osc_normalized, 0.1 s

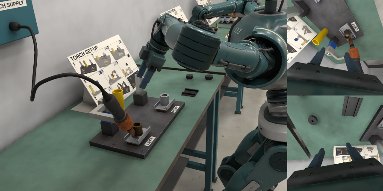R 428 -259 1045, 41 11 -91, -26 97 0, 69. L 403 266 1101, 47 11 -87, -53 83 -19, 62. Base. Camera -2 1069 1460, 41 -81 -42, -91 -42 -7

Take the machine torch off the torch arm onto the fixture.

[0.000, 0.000, 0.000, 0.000, 0.000, 0.000, -0.26, -0.009, 0.122, -0.005, -0.007, -0.045, 0.085, -0.13, 0.000, 0.000, 0.000]
